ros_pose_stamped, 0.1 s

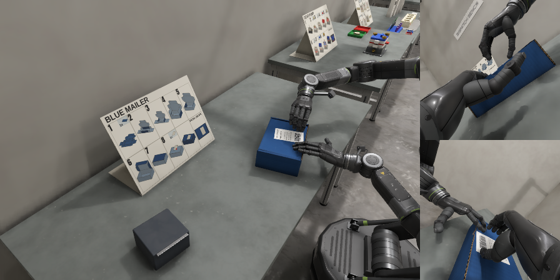R 468 4 891, -1 58 -82, -4 82 58, 48, tips 15 13 124, 21 76 126, 4 77 125, -12 76 121, -27 79 110. L 422 84 812, 74 -1 -67, -67 4 -74, 61, tips 116 -42 49, 23 -116 119, 4 -119 123, -12 -116 120, -31 -112 97. Base. Camera 428 1034 1550, 31 -74 -60, -92 -39 1
right_pose: {position: {x: 0.4677, y: 0.0038, z: 0.8914}, orientation: {x: 0.020, y: -0.953, z: -0.303, w: 0.001}}
right_gripper: {position: 0.0479}
right_thumb: {thumb_x: 0.0145, thumb_y: 0.0135, thumb_z: 0.1244}
right_index: {index_x: 0.0210, index_y: 0.0761, index_z: 0.1256}
right_middle: {middle_x: 0.0035, middle_y: 0.0766, middle_z: 0.1251}
right_ring: {ring_x: -0.0123, ring_y: 0.0763, ring_z: 0.1213}
right_little: {little_x: -0.0275, little_y: 0.0785, little_z: 0.1095}
left_pose: {position: {x: 0.4217, y: 0.0838, z: 0.8124}, orientation: {x: -0.635, y: 0.659, z: -0.282, w: 0.289}}
left_gripper: {position: 0.0614}
left_thumb: {thumb_x: 0.1157, thumb_y: -0.0415, thumb_z: 0.0491}
left_index: {index_x: 0.0229, index_y: -0.1165, index_z: 0.1195}
left_middle: {middle_x: 0.0039, middle_y: -0.1195, middle_z: 0.1234}
left_ring: {ring_x: -0.0118, ring_y: -0.1155, ring_z: 0.1196}
left_little: {little_x: -0.0314, little_y: -0.1116, little_z: 0.0971}
base: {forward: 0.0000, left: 0.0000, turn_left: 0.000}

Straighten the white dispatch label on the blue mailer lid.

right_pose: {position: {x: 0.4657, y: 0.0118, z: 0.8832}, orientation: {x: 0.021, y: -0.949, z: -0.314, w: 0.005}}
right_gripper: {position: 0.0329}
right_thumb: {thumb_x: 0.0155, thumb_y: 0.0209, thumb_z: 0.1244}
right_index: {index_x: 0.0210, index_y: 0.0763, index_z: 0.1256}
right_little: {little_x: -0.0280, little_y: 0.0792, little_z: 0.1090}
left_pose: {position: {x: 0.4212, y: 0.0839, z: 0.8010}, orientation: {x: -0.640, y: 0.665, z: -0.270, w: 0.273}}
left_gripper: {position: 0.0472}
left_thumb: {thumb_x: 0.1159, thumb_y: -0.0418, thumb_z: 0.0488}
left_index: {index_x: 0.0249, index_y: -0.1119, index_z: 0.1223}
left_middle: {middle_x: 0.0058, middle_y: -0.1068, middle_z: 0.1275}
left_ring: {ring_x: -0.0053, ring_y: -0.1146, ring_z: 0.1180}
left_little: {little_x: -0.0312, little_y: -0.1112, little_z: 0.0974}
